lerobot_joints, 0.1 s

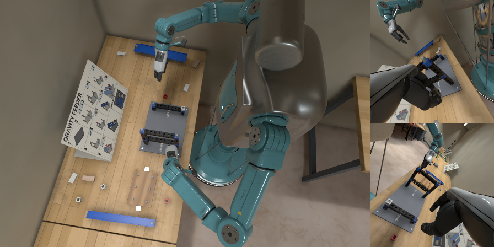R joints 38 41 -41 109 73 -74 -29, 411 -140 270, 0 0 -100, 25 97 0, 21, tips 15 22 125, 15 73 125, 6 43 74. L joints 22 64 -49 115 80 -48 -44, 325 228 175, 1 1 -100, -24 97 0, 7, tips 15 -30 124, 15 -61 125, 7 -44 63. Torso joints 444. Base. Camera 301 484 1282, -2 -36 -93, -100 -8 5
{"right_j1.pos": 38.3, "right_j2.pos": 40.9, "right_j3.pos": -41.5, "right_j4.pos": 109.5, "right_j5.pos": 72.8, "right_j6.pos": -74.1, "right_j7.pos": -29.1, "right_grip.pos": 22, "right_thumb_x.pos": 15.4, "right_thumb_y.pos": 21.5, "right_thumb_z.pos": 124.5, "right_index_x.pos": 15.0, "right_index_y.pos": 72.7, "right_index_z.pos": 125.2, "right_middle_x.pos": 6.4, "right_middle_y.pos": 43.2, "right_middle_z.pos": 73.7, "left_j1.pos": 21.5, "left_j2.pos": 63.8, "left_j3.pos": -49.0, "left_j4.pos": 114.7, "left_j5.pos": 80.1, "left_j6.pos": -48.1, "left_j7.pos": -44.4, "left_grip.pos": 7, "left_thumb_x.pos": 15.2, "left_thumb_y.pos": -30.5, "left_thumb_z.pos": 124.1, "left_index_x.pos": 15.4, "left_index_y.pos": -61.0, "left_index_z.pos": 125.5, "left_middle_x.pos": 6.5, "left_middle_y.pos": -43.9, "left_middle_z.pos": 62.9, "t1.pos": 443.7, "forward.pos": 0.0, "left.pos": 0.0, "turn_left.pos": 0.0}

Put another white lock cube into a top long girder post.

{"right_j1.pos": 38.3, "right_j2.pos": 40.9, "right_j3.pos": -41.5, "right_j4.pos": 109.5, "right_j5.pos": 72.8, "right_j6.pos": -74.1, "right_j7.pos": -29.2, "right_grip.pos": 23, "right_thumb_x.pos": 15.5, "right_thumb_y.pos": 21.6, "right_thumb_z.pos": 124.6, "right_index_x.pos": 15.1, "right_index_y.pos": 73.2, "right_index_z.pos": 125.4, "right_middle_x.pos": 6.4, "right_middle_y.pos": 43.3, "right_middle_z.pos": 73.9, "left_j1.pos": 25.8, "left_j2.pos": 65.0, "left_j3.pos": -47.7, "left_j4.pos": 116.9, "left_j5.pos": 86.3, "left_j6.pos": -55.0, "left_j7.pos": -48.5, "left_grip.pos": 0, "left_thumb_x.pos": 16.0, "left_thumb_y.pos": -37.8, "left_thumb_z.pos": 122.2, "left_index_x.pos": 16.6, "left_index_y.pos": -53.4, "left_index_z.pos": 123.3, "left_middle_x.pos": 6.4, "left_middle_y.pos": -43.9, "left_middle_z.pos": 62.8, "t1.pos": 443.7, "forward.pos": 0.0, "left.pos": 0.0, "turn_left.pos": 0.0}
